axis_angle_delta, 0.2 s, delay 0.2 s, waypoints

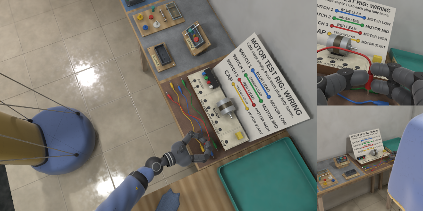R 903 -518 95, 98 1 -19, 5 -98 17, 2, tips 0 -14 158, 15 9 160, -15 12 160. Base. Camera 654 -548 1081, 11 27 -96, 92 -39 0

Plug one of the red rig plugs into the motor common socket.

position: 7.8 3.0 0.1; rotation: 0.44 -0.90 -0.06 13.3; gripper: 0.0; thumb: 0.0 1.4 -0.9; index: 0.0 -1.2 -0.7; middle: 0.0 -1.3 -0.7
base: 0.0 0.0 0.0
